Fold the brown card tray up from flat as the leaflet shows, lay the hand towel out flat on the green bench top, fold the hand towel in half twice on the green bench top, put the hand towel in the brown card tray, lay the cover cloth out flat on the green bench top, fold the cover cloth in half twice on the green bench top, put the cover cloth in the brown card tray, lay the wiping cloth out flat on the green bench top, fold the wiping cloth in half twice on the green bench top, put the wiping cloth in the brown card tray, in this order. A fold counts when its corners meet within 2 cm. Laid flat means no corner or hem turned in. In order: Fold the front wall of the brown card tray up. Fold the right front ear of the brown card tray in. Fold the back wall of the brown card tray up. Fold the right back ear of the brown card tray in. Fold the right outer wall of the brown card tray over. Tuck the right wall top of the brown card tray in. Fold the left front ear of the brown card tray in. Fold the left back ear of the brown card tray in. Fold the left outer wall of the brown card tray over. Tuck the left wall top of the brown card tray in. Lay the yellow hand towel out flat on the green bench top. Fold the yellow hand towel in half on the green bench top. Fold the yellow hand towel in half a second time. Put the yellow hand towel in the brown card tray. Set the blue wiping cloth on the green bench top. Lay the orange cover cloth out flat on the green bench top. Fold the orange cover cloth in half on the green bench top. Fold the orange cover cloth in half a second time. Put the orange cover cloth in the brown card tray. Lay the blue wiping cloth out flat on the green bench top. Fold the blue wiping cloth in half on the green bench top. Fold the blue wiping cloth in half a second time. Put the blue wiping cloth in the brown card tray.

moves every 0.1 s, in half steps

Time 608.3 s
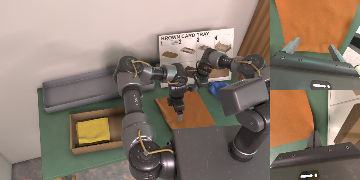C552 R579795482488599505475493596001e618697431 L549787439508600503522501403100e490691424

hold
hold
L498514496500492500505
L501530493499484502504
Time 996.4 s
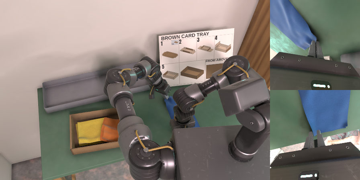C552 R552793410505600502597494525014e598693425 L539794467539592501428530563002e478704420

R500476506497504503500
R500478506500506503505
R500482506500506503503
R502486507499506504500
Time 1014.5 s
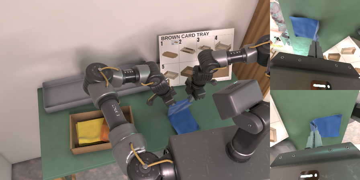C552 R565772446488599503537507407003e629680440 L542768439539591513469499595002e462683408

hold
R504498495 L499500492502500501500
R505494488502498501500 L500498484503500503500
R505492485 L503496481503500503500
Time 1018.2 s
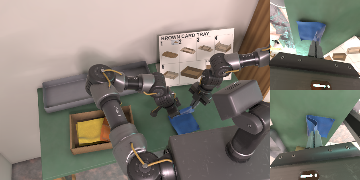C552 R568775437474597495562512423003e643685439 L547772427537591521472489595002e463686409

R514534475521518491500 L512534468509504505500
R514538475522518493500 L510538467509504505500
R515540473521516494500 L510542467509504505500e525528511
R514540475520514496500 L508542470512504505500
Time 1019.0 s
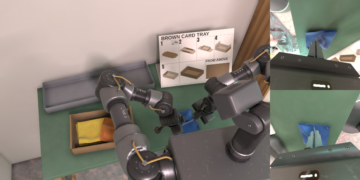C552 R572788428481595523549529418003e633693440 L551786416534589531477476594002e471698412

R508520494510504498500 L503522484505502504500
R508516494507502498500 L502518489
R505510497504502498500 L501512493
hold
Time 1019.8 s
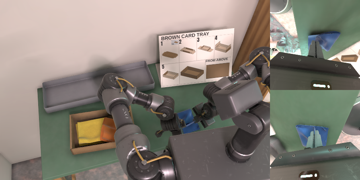C552 R572791427481594527548533419003e630696440 L552789414533588533478473594002e473702412

L498502499499500502500
R504502501501500498500
R506504500504500498500 L497504497500500503500
R505508497 L497508495502502504500
R505512494505502497500 L497512492503502503500
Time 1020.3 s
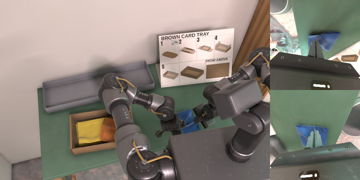C552 R572791426481594528548534419003e629697440 L551789414533588534479472594002e474702412

R505516494505502497500 L497512492
R505516494504500495500 L497512492
R507514495502500494500 L499510492
R507512495 L500510494
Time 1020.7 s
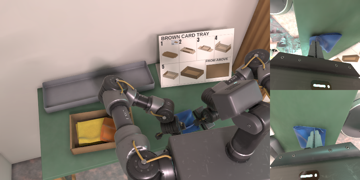C552 R573794425483594531548535420003e625699440 L552791412533588534479471593002e474705411

R507512495500502494505 L500508494497500503514
R505508497494502492500 L500506494496500502506
R505508497488500489510e494488500 L498504493494502500510
R502504494484500491500 L500502494493502499500
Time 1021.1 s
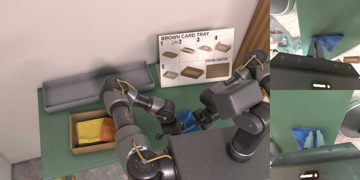C552 R574796424487595527549530418014e624699439 L552792411533589532479473594006e474706411

R504502490481500494507 L501502493491502498512
R505502488483500496500 L502504491491502498500
R506500490485500495507 L502502494491502498504
R504500490489500498500 L504500495491502498500
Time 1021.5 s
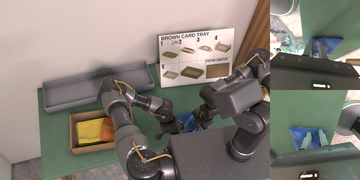C552 R575796422491598516550519416028e626698440 L552793410535590527481479596022e472706410

R504500493490500499507 L501498496491502498500
R505500494491500498500
R505500494493500496507
R505500494493498496500
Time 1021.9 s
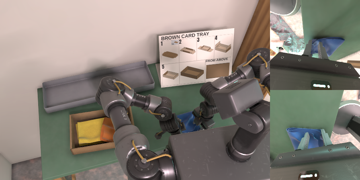C552 R576796421492599510550513414041e627698440 L552793409536591523481483597022e471705410

R504500493493498499506
R505500494
hold
R504500498
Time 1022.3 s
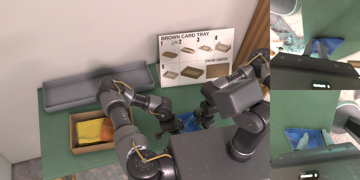C552 R576796420493600507551510415047e629698440 L552793409536591523481483597022e471705410

R501500498
hold
hold
R500494500498500499504
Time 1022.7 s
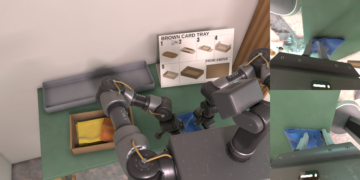C552 R577796419493600507551510415047e629698440 L552793409536591523481483597022e471705410

R500486500
R497480500499504502500
R497478497497508503507
R494478498495518506500
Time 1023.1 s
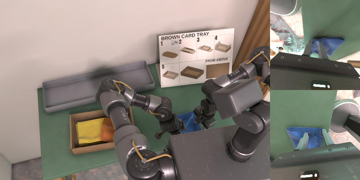C552 R576792419492600505548509413047e630696440 L552793409536591523481483597022e471705410

R491478498489528509508
R489484498488530511500
R489488498489526509500
R494494498493516505500
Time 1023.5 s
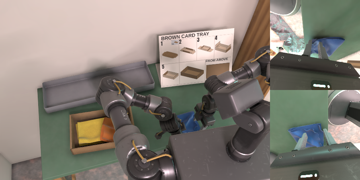C552 R574789419486599500530504405055e634695440 L552793409536591523481483597022e471705410

hold
hold
hold
hold
R497506503507504498473
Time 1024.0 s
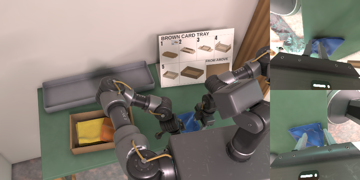C552 R574789419486599500528504404055e635695440 L552793409536591523481483597022e471705410

R496512505512508495466
R496518505511506491500
R498520506505502491470
R500522506502502494500
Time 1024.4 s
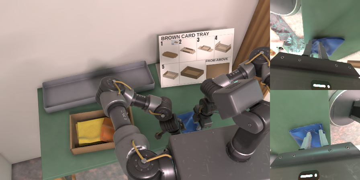C552 R573792420491599506525509404020e629697440 L552793409536591523481483597022e471705410

R502522504501500496500
R502514504
R500504503501500498500
R500500500e494492500
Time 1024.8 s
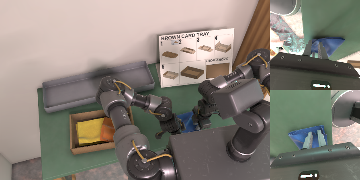C552 R573795421493599507525509404019e627699440 L552793409536591523481483597022e471705410

hold
hold
hold
R500502500500500497497
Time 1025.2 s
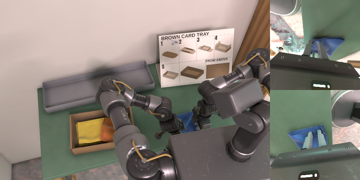C552 R573795421493599508525509404019e626698440 L552793409536591523481483597022e471705410

R498506499
R497506500
R500504500501500498497
R499502502504500501500
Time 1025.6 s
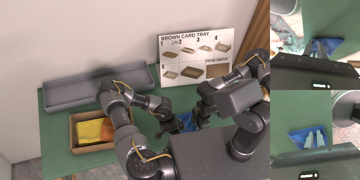C552 R573796421494600507525509404012e625698439 L552793409536591523481483597022e471705410

R500500503509500502497
R500500503511500502500
R499500504513500503497
R499500504515500505500
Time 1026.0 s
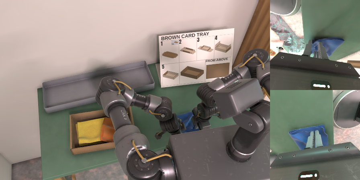C552 R573796421493599515525516405004e623699439 L552793409536591523481483597022e471705410

R500498503515500505495
R500498503513500503500
R499498504510500504500
R499498504
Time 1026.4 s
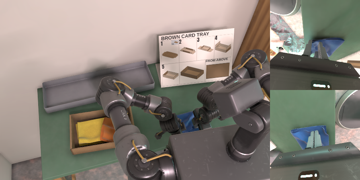C552 R573796422490597523524525406001e622699439 L552793409536591523481483597022e471705410

hold
hold
hold
hold
R501496498503500503500
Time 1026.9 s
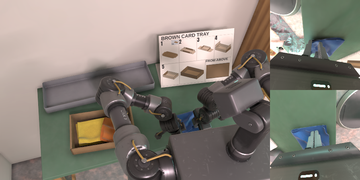C552 R573795422490597524524526407001e622699439 L552793409536591523481483597022e471705410

R503492497503500508500
R504488495504498514500
R505488494504498520500
R505490494503498524500
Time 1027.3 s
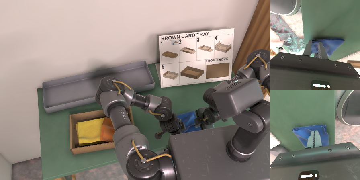C552 R574793421480594527522531408001e628700439 L552793409536591523481483597022e471705410

R507490495500496524500
R507492495500496521500
R505494494500498518500
hold
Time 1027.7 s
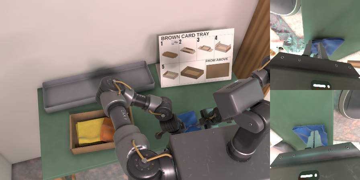C552 R575792421466590526519534408001e644705438 L552793409536591523481483597022e471705410

R501498498
hold
hold
hold
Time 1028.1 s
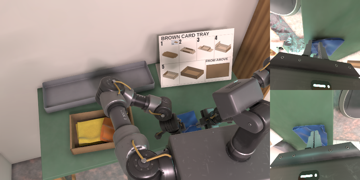C552 R575792420466590526519534408001e647705437 L552793409536591523481483597022e471705410

L501492498
L501484498
L503484497e509480508
R500500500500498503500 L505490494498500499496
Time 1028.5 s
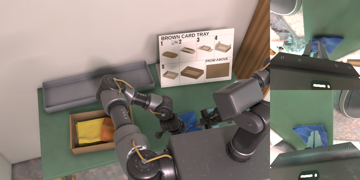C552 R575792420466590526519534408001e647705437 L552790409536590523481483597022e472703411

R500500500499498504500 L515496492495498496500
R501500498499498507500 L526498491489498491490
R501502498496498510500 L540502490484496488500
R501502498497498513500 L548504491481496486496
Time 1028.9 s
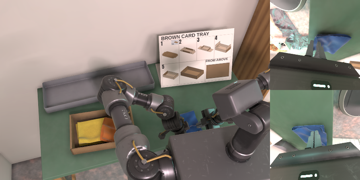C552 R575792420461589524519533407001e653708436 L558790407541590516478492597006e473704411

R502500501498500511500 L548504494479496487500
R502498501501500508500 L541506499482498490500
L529510504487498494500
L518514507493498496494
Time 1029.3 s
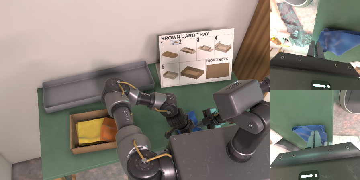C552 R575792420456587523517534407001e660711433 L566792407546588507476505597000e475708411

L511514509494498498500
L508514509
L505508507
hold
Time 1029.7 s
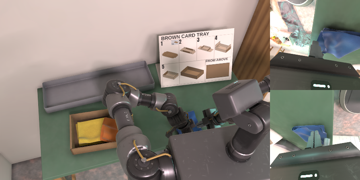C552 R575792420456587523517534407001e660711433 L567794409547588506476507597000e477711411

L500500500500500500500
L500500500
hold
L500502503
L499506504
L499510504
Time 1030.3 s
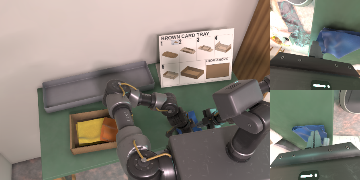C552 R575792420456587523517534407001e660711433 L567794409547588506476507597000e477711411

L499512502
hold
L499506502
R503502497500500497500 L500506500
